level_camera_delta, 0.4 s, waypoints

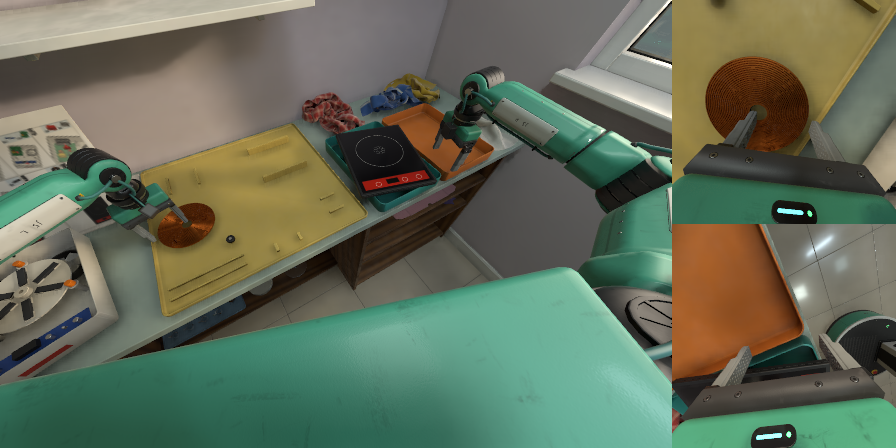R 349 475 574, 0 100 0, 26 0 -96, 100. L -463 518 331, 0 100 0, -70 0 -71, 78. Base. Camera 1360, 0 83 55, 100 0 0

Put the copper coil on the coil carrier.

R500500500500500500500 L499515497 B500500500
